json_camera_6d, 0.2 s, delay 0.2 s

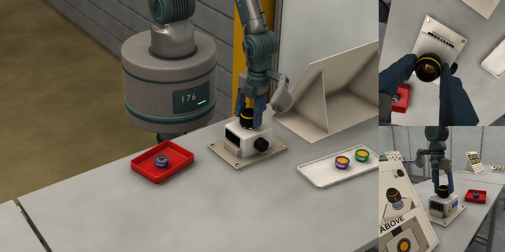R 199 -15 1808, 2 84 54, 71 37 -60, 54. Base. Camera 1082, -1 -84 -54
{"arm": {"position": [0.199, -0.015, 1.808], "rotation": [0.709, -0.390, 0.588, 0.705, 0.374, -0.602], "gripper": 0.054}, "base": [0.000, 0.000, 0.000]}

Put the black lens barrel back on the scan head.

{"arm": {"position": [0.193, -0.009, 1.805], "rotation": [0.883, -0.264, 0.388, 0.469, 0.472, -0.747], "gripper": 0.044}, "base": [0.000, 0.000, 0.000]}
